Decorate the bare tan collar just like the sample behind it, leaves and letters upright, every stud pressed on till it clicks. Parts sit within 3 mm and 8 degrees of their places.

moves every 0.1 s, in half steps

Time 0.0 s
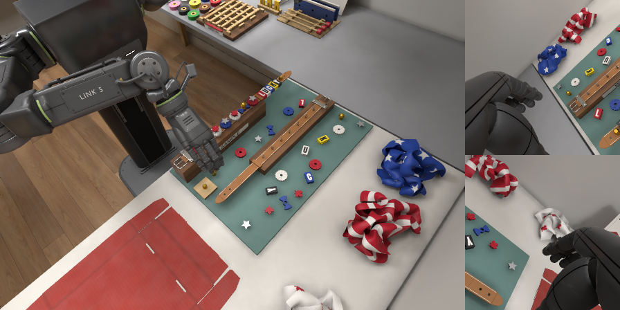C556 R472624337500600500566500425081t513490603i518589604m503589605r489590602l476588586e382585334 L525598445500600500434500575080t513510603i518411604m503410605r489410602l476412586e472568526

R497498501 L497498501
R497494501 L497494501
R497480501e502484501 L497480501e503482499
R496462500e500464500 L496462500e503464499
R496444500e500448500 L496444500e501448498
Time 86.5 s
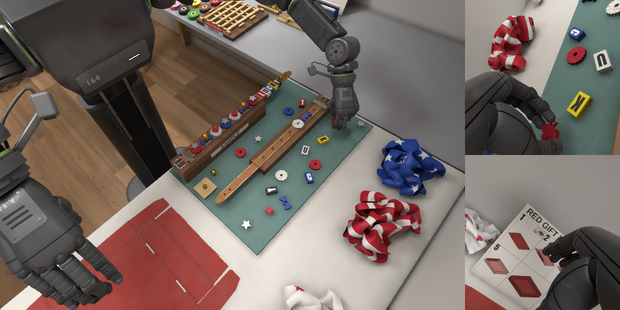C556 R448578273500600500566500425081t513490603i518589604m503589605r489590602l476588586e358546299 L560663383500600500491500600017t513477604i520448605m506446606r491465550l482466546e517598463

L460456508500548500500m499504498l500499499e501486507
L460472506499550502500i499503499r500499499e505488496
L459480505499550502500e504494493
L458488507499550502500l500500499
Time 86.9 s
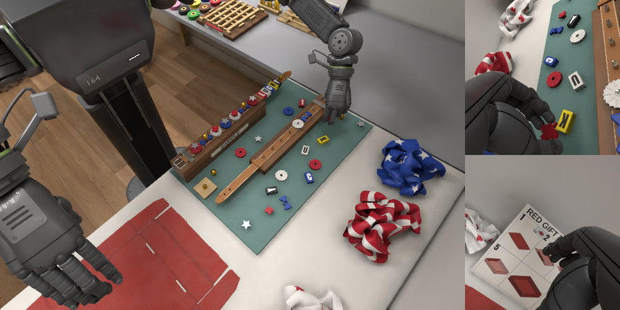C556 R448578273500600500566500425081t513490603i518589604m503589605r489590602l476588586e358547299 L554657384500600500519500598017t513477605i520448605m505446605r491465550l482465545e517595464

L458492507500550500500
L458496507500550500500
L458498507502550501500
L458500507502550501500
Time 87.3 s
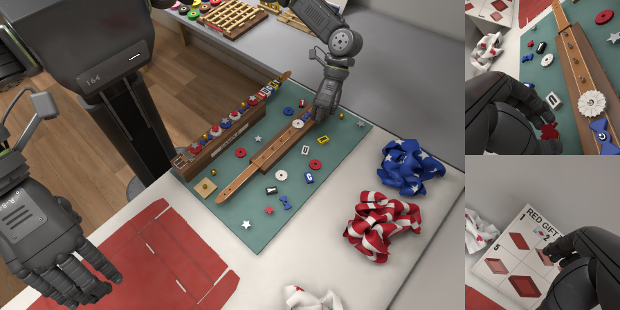C556 R448578273500600500566500425081t513490603i518589604m503589605r489590602l476588586e358547299 L546657385500600500550500587017t513477605i520448605m505446605r491464549l482466544e517596462

L458500507500550500500
L460500508500550500500
L460502508500550500500
L460506506502548501500
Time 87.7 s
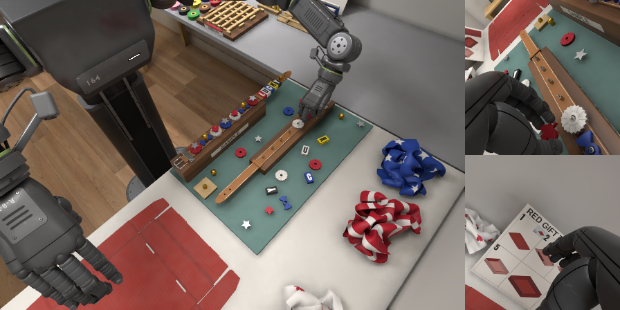C556 R448578273500600500566500425081t513490603i518589604m503589605r489590602l476588586e358547299 L539657387501600500573500568017t513477605i520448605m505446605r491464549l482466544e517597460

L462508507502544501500e505504478
L468514506501536503500e507498479
L476516503499526502500
L486514501500516500500
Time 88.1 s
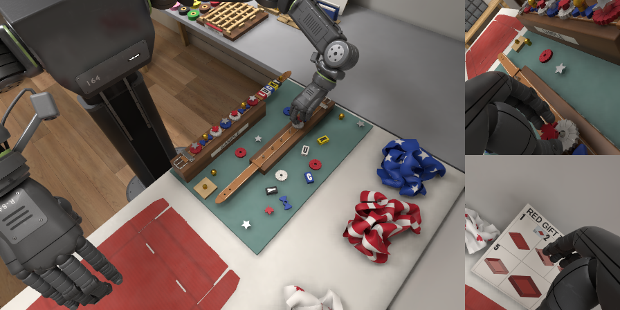C556 R448579273500600500566500425081t513490603i518589604m503589605r489590602l476588586e358547299 L534660387500600500585500552017t513477605i520448605m505446605r491464549l482466544e518597458

hold
hold
Lt499493498m501503499
hold
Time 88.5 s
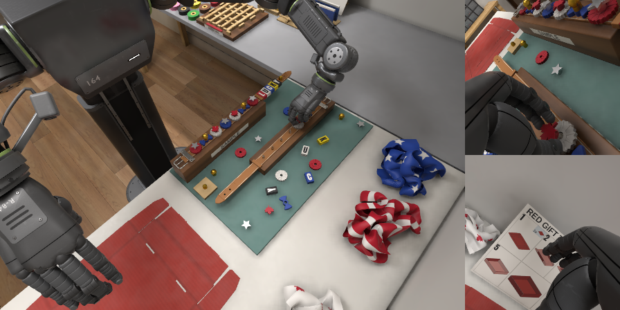C556 R448578273500600500566500425081t513490603i518589604m503589605r489590602l476588586e358547299 L534660387500600500586500550017t512477605i520448605m505446605r491464549l482466544e518598457

hold
L496502503500502500500
L496506503500504500500
L496508503
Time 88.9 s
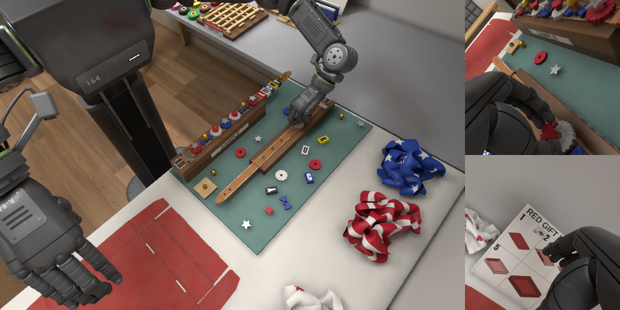C556 R448578273500600500566500425081t513490603i518589604m503589605r489590602l476588586e358547299 L534661387500600500587500549017t512477604i520448605m506446605r491464549l482466544e518598457

L498510504
hold
hold
L497500501
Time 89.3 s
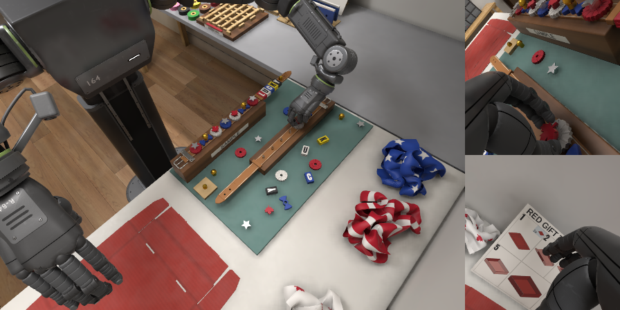C556 R448578273500600500566500425081t513490603i518589604m503589605r489590602l476588586e358547299 L534662388500600500587500549017t511477604i520448605m506445605r491464549l482466544e518598457

hold
Lt502493499i500502500m499504499
hold
L497500501t502489497i500505499m499507498r500500499
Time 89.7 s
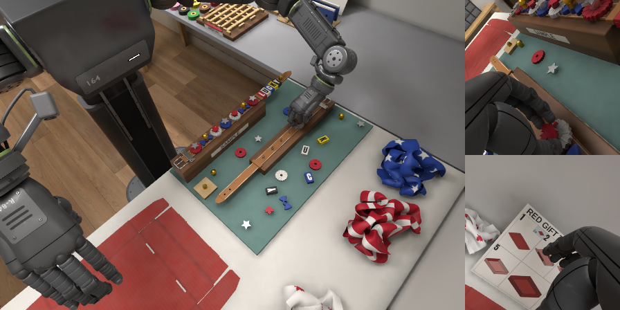C556 R448578273500600500566500425081t513490603i518589604m503589605r489590602l476588586e358547299 L534662388500600500587500549017t513477605i520448605m505445605r491464549l482466544e518598457

L497504501t501485496i499507498m500508497
L497506501r500500498l500500499
L497508501t501485495i498507497m500509496
L497508501r500499499l500499499
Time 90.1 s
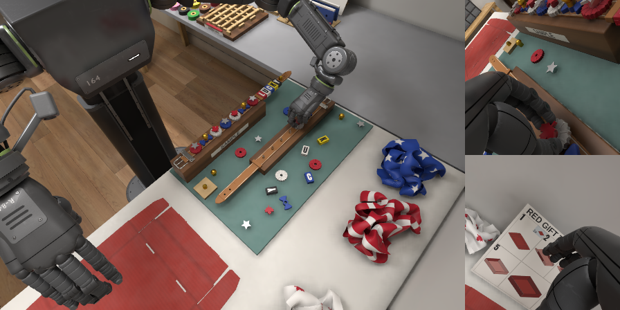C556 R448578273500600500566500425081t513490603i518589604m503589605r489590602l476588586e358547299 L534663388500600500587500549015t513476604i520449605m505446605r491464548l481466543e518599456

Li499507498
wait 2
L499500502t500488497i499503499m500506498r500500499
L499498502t500491498i499501500m500505499
L499494502t500493499i499500500m501504500r500501500
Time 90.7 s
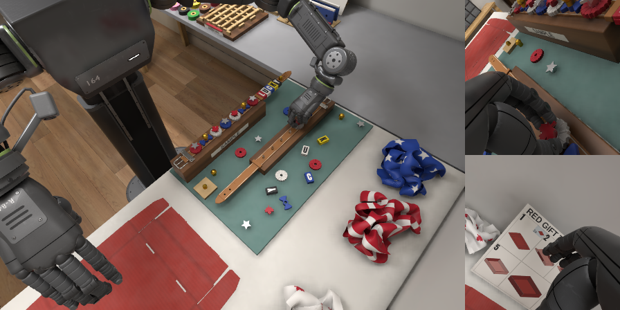C556 R448578273500600500566500425081t513490603i518589604m503589605r489590602l476588586e358547299 L534663388500600500587500549015t513476604i520450605m505446605r492464547l481465543e518599456

L497492501t500494499m501504499r500501501l501501501
L497492501t500495499m501503499r500501502l501501502
L497490501t499496499r500501503
Li500502499m500503499r500501503l500501502
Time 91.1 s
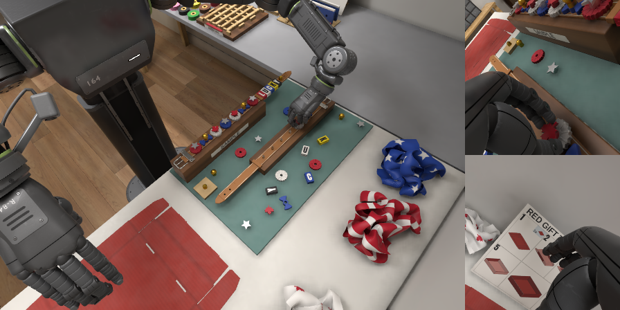C556 R448579273500600500566500425081t513490603i518589604m503589605r489590602l476588586e358547299 L534663387500600500587500549017t513477605i520448606m506446606r492465549l482466545e518599457

Lt499496499r500501503l500501502
Li500501500l500501502
Lt499497500r500500502
Ll501500502
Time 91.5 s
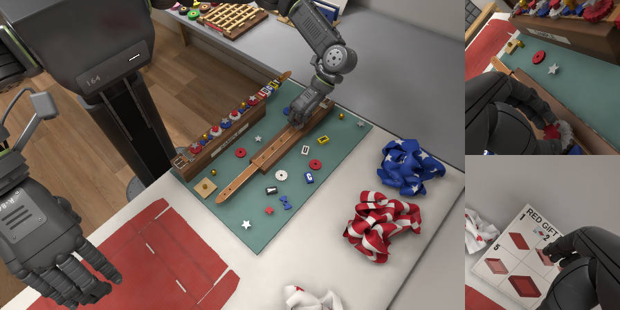C556 R448578273500600500566500425081t513490603i518589604m503589605r489590602l476588586e358547299 L534662387500600500587500549016t512477605i520449606m506446606r492466552l482467547e518598457

Lm500502499
L498492499500496500500t500499500m500501500l500500501
L497480494500490500500t500500499m500499500r500500499l499500499
L494472486500478500500t500501499i500499500
L492472477500468500500t500505500i500493500m500495500r500500501l500501500
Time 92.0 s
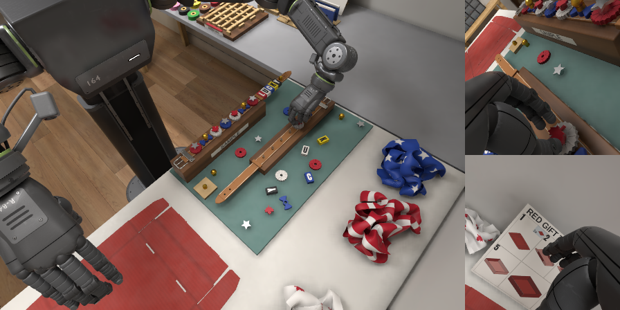C556 R448578273500600500566500425081t513490603i518589604m503589605r489590602l476588586e358547299 L534659386500600500585500553016t512476604i520449606m506446605r492466552l481467547e518597458

L490476472498458499500t500507500i500490500m500493500l501500501
L488482467498454499500t500505500
L488488467498452499500t500502500r500500502l501500501
L488490467499450502500l500500501
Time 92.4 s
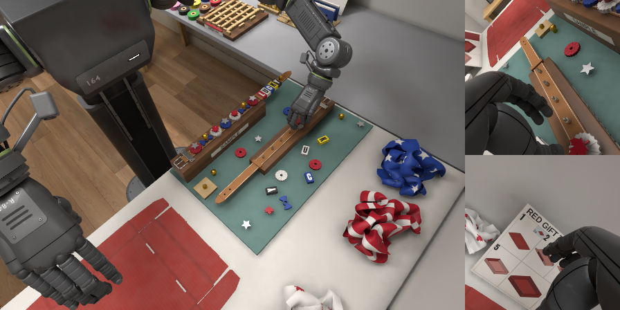C556 R448578273500600500566500425081t513490603i518589604m503589605r489590602l476588586e358547299 L532656381501600500568499573030t512482604i520439606m506439605r492466554l482467548e518596460

L486492466499450502500l500500502
L486494466500452500500e500492504
L488496467498452499500e501490503
L488496467498452499500
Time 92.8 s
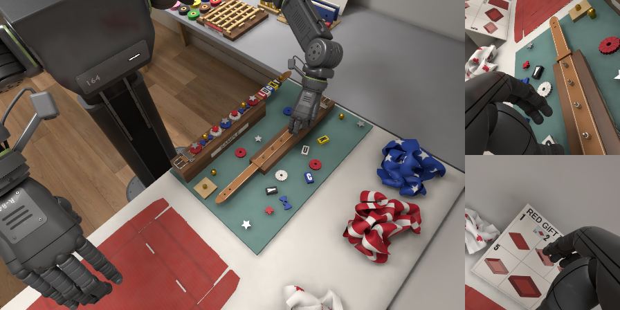C556 R448578273500600500566500425081t513490603i518589604m503589605r489590602l476588586e358547299 L531656375500600501544499590030t512482604i520439606m506439606r492466555l482467550e517595462

L488496467498450499500
L486496466498452499500
L488496467498452499500
L488496467498452499500
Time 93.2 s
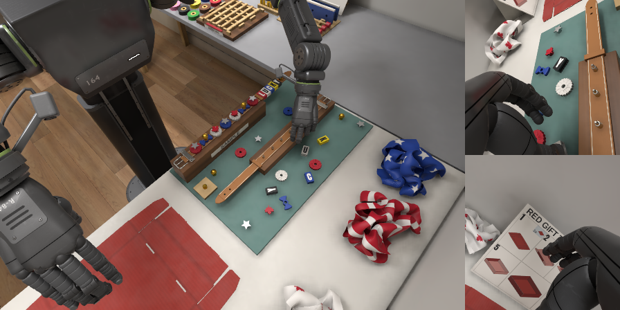C556 R448578273500600500566500425081t513490603i518589604m503589605r489590602l476588586e358546299 L529655369500600501517499599030t512482604i520439606m506439606r492466555l482467550e518594462

L488498467497450501500
L486498466499450502500
L486498466500450500500
L486498466500450500500
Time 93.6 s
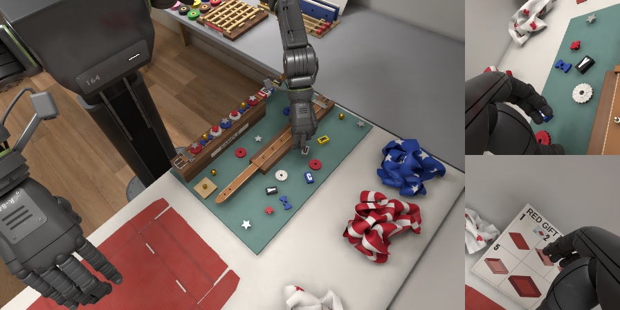C556 R448578273500600500566500425081t513490603i518589604m503589605r489590602l476588586e358546299 L527655363500600500488499599030t512482604i520439606m506439606r492466555l482467550e518595459

L488498467498450499500
L488498467498450499500
L488498467498452499500
L488498467500452500500
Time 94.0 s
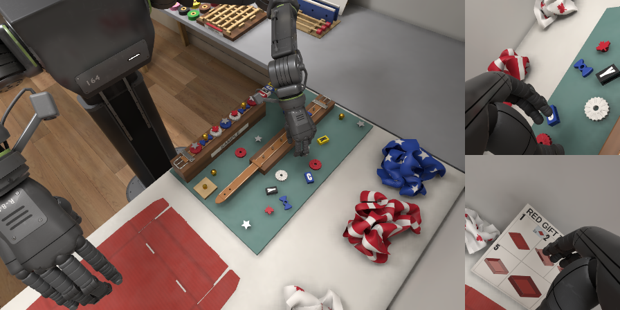C556 R448578273500600500566500425081t513490603i518589604m503589605r489590602l476588586e358546299 L526655357500600500460500592030t512482604i520439606m506439606r492466555l482467550e519599453

L488498467500452500500e503520447
L488498467500450500500
L489498465499450497500
L489498465499450497500
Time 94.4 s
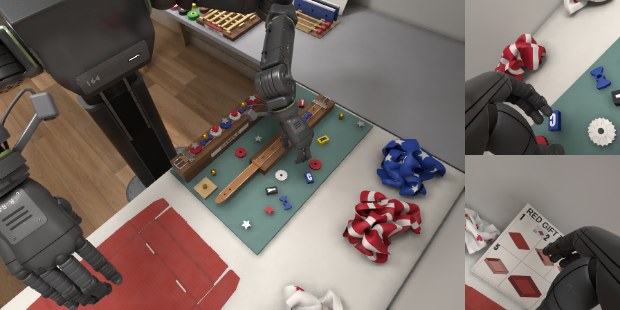C556 R448579273500600500566500425081t513490603i518589604m503589605r489590602l476588586e358547299 L524655351500600500435500576030t512482604i520439606m506439606r492466555l482467550e519603444

L486498466501452498500
L486498466500452500500e494510429
L486500466500452500500e498486422
L486500466500452500500e506446412
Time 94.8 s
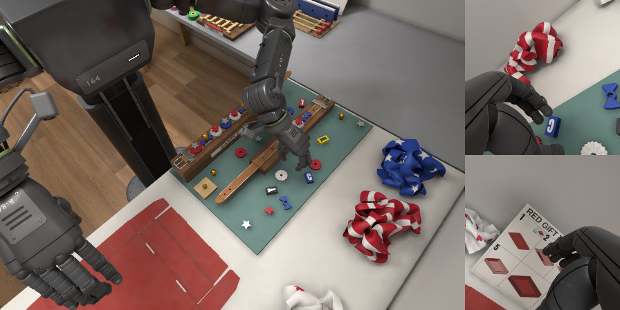C556 R448578273500600500566500425081t513490603i518589604m503589605r489590602l476588586e358547299 L522655345499600500416500555030t512482604i520439606m506439606r492466555l482467550e519605433

L488500467500452500500e507414402
L490500468501450498500e500396394
L492498468501450498500e486404393
L494498469501450498500e473414393
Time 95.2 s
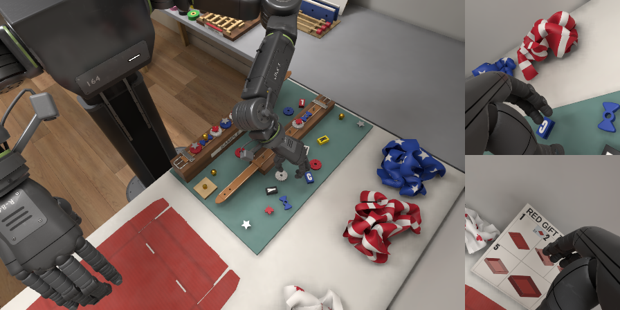C556 R448579273500600500566500425081t513490603i518589604m503589605r489590602l476588586e358547299 L521656339500600500404500528030t512482604i520439606m506439606r492466555l482467550e519590416

Re503500499 L492498468500450500500e463430399
L492500468500450500500e457446402
Re504500500 L490502468500450500500e449460408
L490504468501452498500e446472415
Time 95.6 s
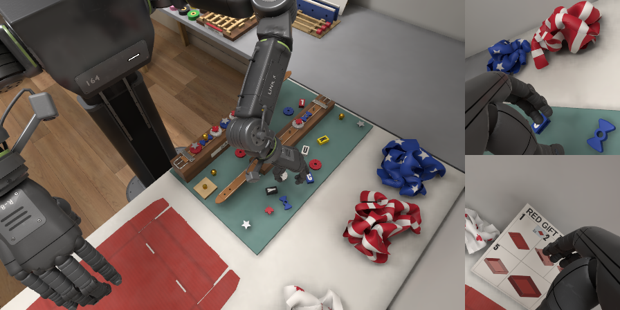C556 R448578272500600500566500425081t513490603i518589604m503589605r489590602l476588586e358546299 L519656333500600500400500499030t512482604i520439606m506439606r492466555l482467550e513579400

L488510467501452498500e438482415
L489514469501454498500e437496422
L490518472500460500500e443506433
L492524480498470499500
